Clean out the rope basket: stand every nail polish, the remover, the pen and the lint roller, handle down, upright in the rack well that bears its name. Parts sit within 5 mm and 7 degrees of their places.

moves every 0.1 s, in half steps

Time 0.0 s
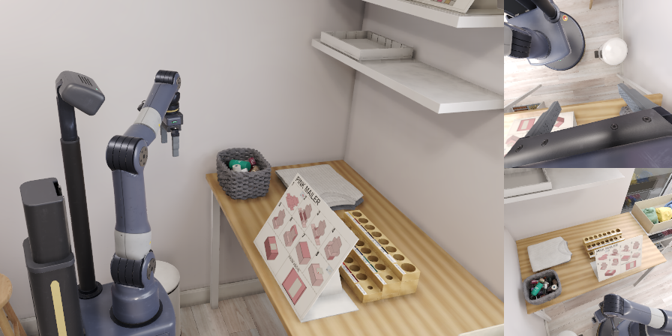C526 R440676639500600500455500589110e423646562

R501500498
R501496498
R499488498e500490500
R500480500e500478500
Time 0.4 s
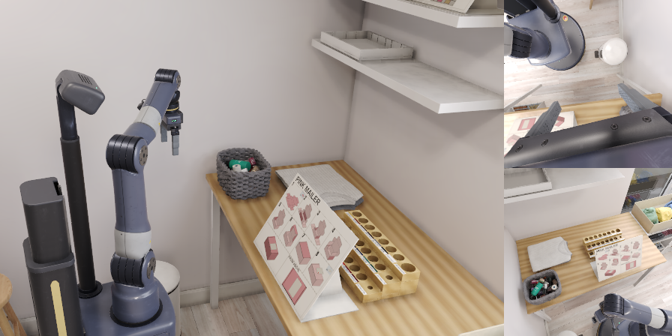C526 R440674639500600500455500589110e423645562

R502472499e500468500
R501464498e500462500
R499454498e500460500
R499446498e501460504
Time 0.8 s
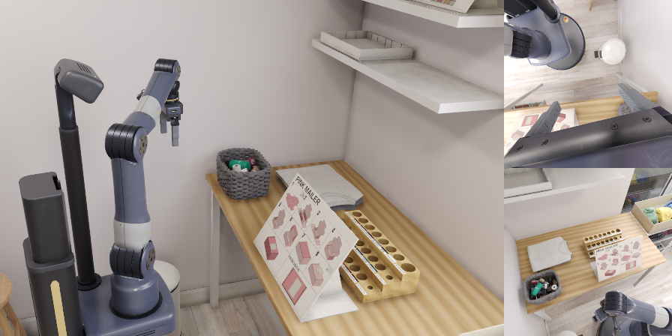C526 R440665639500600500455500589110e423638562

R501448498e501458502
R501454498e500458500
R501456498e500456500
R501458498e500458500
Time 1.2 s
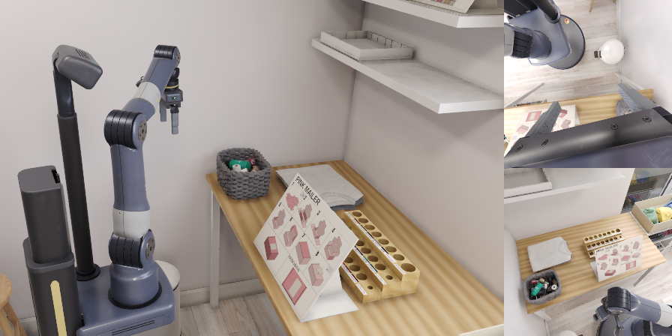C526 R440655639500600500455500589110e423628562

R502458499e500458500
R500456500e500458500
R499454498e500458500
R501456498e499458498
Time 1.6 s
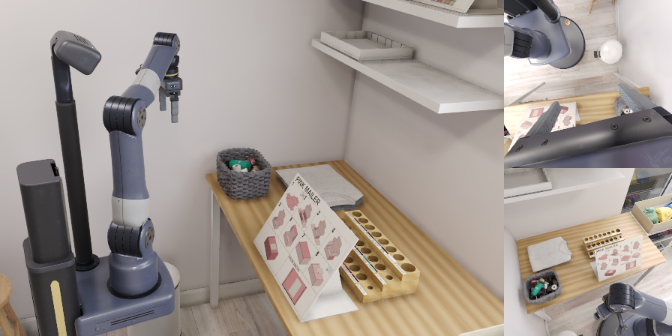C526 R440645639500600500455500589110e423618562

R501456498e499458498
R501456498e500458500
R499456498e500458500
R499458498e500458500
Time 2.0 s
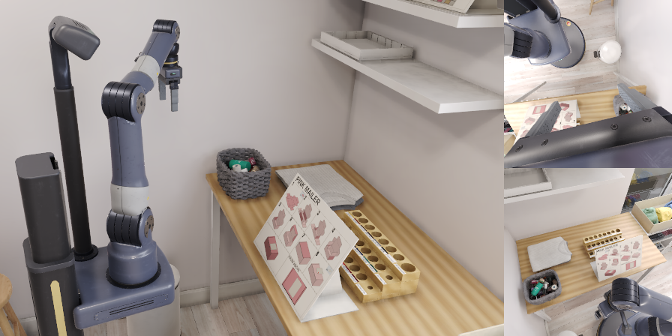C526 R440637639500600500455500589110e423609562

R501458498e500458500
R501456498e500458500
R501456498e500458500
R499456498e500458500
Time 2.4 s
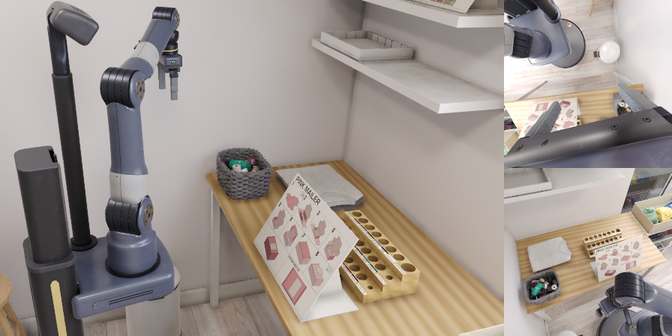C526 R440626639500600500455500589110e423599562

R501456498e500458500
R502458499e500458500
R502462499e499458498
R499470498e499458496
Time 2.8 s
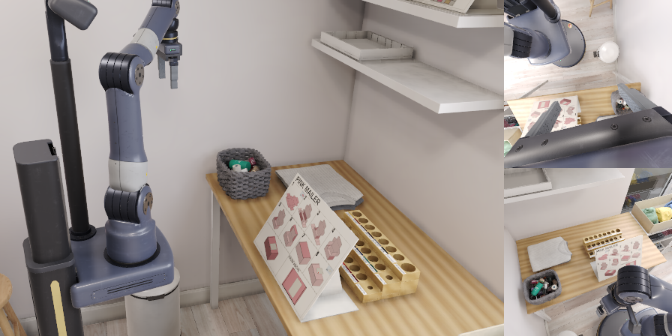C526 R440618639500600500455500589110e423590562

R501480498
R501490498e499488498
hold
hold
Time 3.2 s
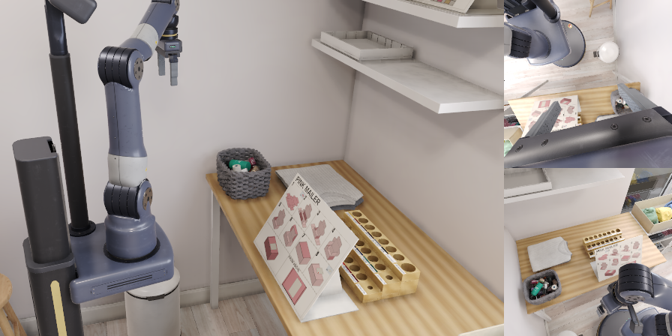C526 R440616639500600500455500589110e423586562

hold
hold
B501500500
B508501500
B520502500
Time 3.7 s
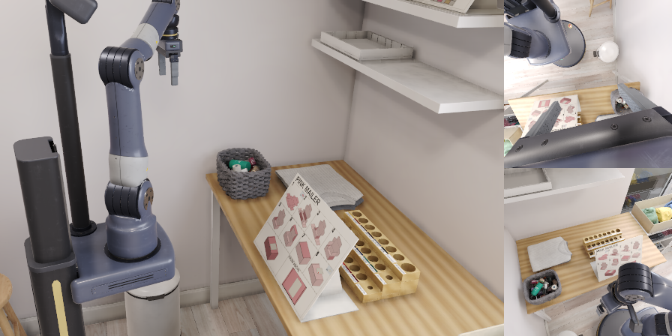C526 R441616640500600500455500589110e424586562

B533502500
B543503500
B551504500
B558504500
